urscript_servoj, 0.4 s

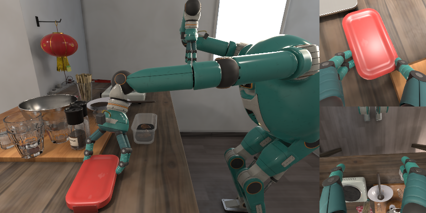R joints 123 42 -51 98 105 -115 -2, 439 -24 260, 0 0 -100, 0 100 0, 126, tips 0 -75 146, 12 74 147, -12 74 147. L joints 105 47 -76 27 -116 75 -12, 739 462 29, 19 46 -86, 94 -35 2, 90, tips 0 58 146, 12 -54 147, -12 -46 147. Torso joints 369. Camera 593 879 345, -1 -94 -34, -100 1 1
servoj([2.1527, 0.7368, -0.8929, 1.7031, 1.8321, -1.9995, -0.0304]) # right
rq_move(0) # right
set_thumb([0.000, -0.075, 0.146]) # right
set_index([0.012, 0.074, 0.147]) # right
set_middle([-0.012, 0.074, 0.147]) # right
servoj([1.8386, 0.8158, -1.3257, 0.4631, -2.0209, 1.3040, -0.2089]) # left
rq_move(72) # left
set_thumb([0.000, 0.058, 0.146]) # left
set_index([0.012, -0.054, 0.147]) # left
set_middle([-0.012, -0.046, 0.147]) # left
set_torso([0.369])

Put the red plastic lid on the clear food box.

servoj([1.9293, 0.9105, -1.3274, 0.6390, -2.0187, 1.4440, -0.1625]) # left
rq_move(102) # left
set_thumb([0.000, 0.025, 0.144]) # left
set_index([0.012, -0.030, 0.146]) # left
set_middle([-0.012, -0.019, 0.143]) # left
